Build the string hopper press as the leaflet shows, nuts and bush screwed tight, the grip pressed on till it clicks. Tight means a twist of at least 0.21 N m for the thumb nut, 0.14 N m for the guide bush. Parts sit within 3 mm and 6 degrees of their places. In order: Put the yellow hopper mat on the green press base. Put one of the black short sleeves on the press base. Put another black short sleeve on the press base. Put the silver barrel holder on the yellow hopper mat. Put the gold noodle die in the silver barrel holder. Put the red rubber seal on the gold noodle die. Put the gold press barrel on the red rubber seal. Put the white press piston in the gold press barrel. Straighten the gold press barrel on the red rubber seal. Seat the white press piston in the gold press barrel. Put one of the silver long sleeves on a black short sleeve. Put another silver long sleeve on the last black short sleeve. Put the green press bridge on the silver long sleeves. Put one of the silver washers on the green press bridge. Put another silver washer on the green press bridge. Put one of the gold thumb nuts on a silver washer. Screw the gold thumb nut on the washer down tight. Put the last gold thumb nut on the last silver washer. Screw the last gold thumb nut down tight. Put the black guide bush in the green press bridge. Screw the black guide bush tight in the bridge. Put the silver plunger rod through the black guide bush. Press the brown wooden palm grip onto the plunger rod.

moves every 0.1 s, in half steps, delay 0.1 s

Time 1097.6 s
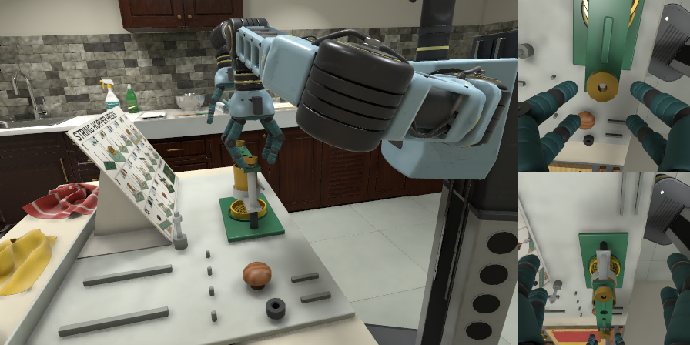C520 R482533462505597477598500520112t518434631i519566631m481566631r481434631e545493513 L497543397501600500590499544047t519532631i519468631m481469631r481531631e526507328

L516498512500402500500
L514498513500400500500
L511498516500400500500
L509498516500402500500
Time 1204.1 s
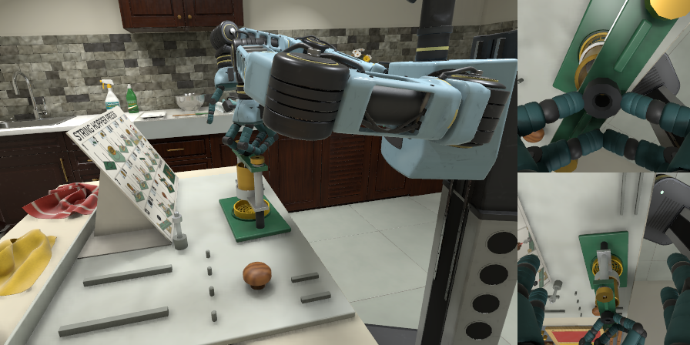C520 R482533462505597477598500520112t518434631i519566631m481566631r481434631e545494513 L495550417501600500574499568025t519520609i519478609m481493609r481506608e516509345

L496500495501550502500i500506497m500503498r500497498
L496500495501550502500t500497498m500504497r500496497
L496498495500548500500t500499499i500504498m500502499r500498499
L495498497500548500500m500502498
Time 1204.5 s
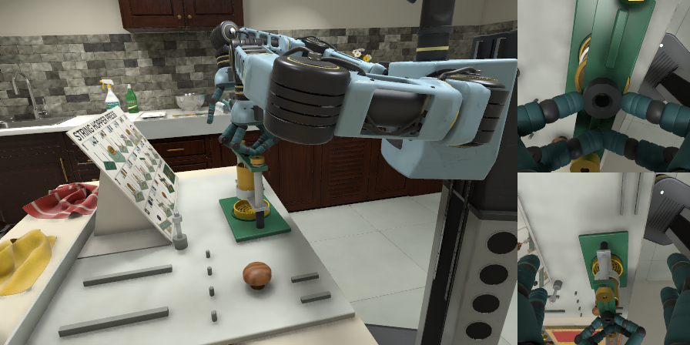C520 R482533462505597477598500520112t518434631i519566631m481566631r481434631e545494513 L494550417501600500588499547025t519519609i519478609m481493608r481506608e516510345

L495498497500548500500m500502499
L495500497500550500500
L495500497498550501500
L496500499498550501500
